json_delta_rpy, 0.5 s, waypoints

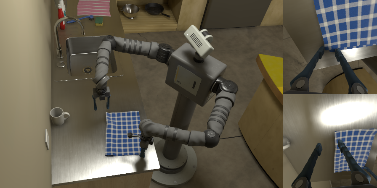R 544 -320 117, 0 -1 -100, -79 61 0, 60. L 559 50 20, 0 0 -100, -90 -43 0, 41. Camera 1343 523 1567, -55 -38 -75, -64 76 8

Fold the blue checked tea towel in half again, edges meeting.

{"left": {"position": {"x": -0.6, "y": -0.2, "z": -4.6}}}
